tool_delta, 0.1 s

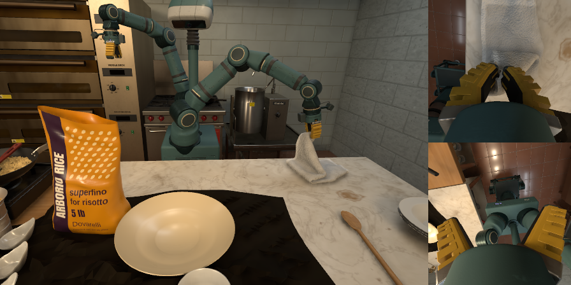R -483 42 1220, 0 100 0, -8 0 100, 87. L 433 329 965, 21 98 2, 8 0 -100, 7. Camera 490, 1 36 93, 100 -2 0

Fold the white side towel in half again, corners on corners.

R500500500 L499500498500499500501
